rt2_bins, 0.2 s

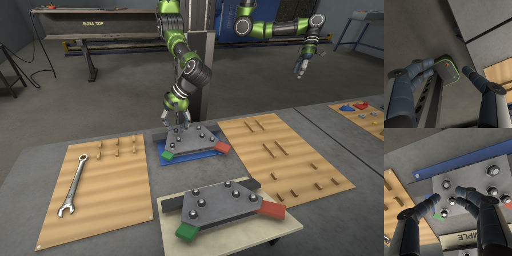R 534 -268 80, 1 -1 -100, 21 98 -1, 29, tips 0 -24 146, 12 22 146, -12 22 147. L 349 452 164, -1 0 -100, 83 -56 0, 55, tips 0 37 146, 12 -35 146, -12 -36 146. Base. Camera 1085 -387 537, -73 25 -63, 29 96 4

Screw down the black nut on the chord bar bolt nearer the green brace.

0 126 128 128 128 128 184 197 128 128 128 128 128 128 128 128 128 128 128 128 128 128 128 143 128 128 128 128 128 128 128 128 128 128 128 128
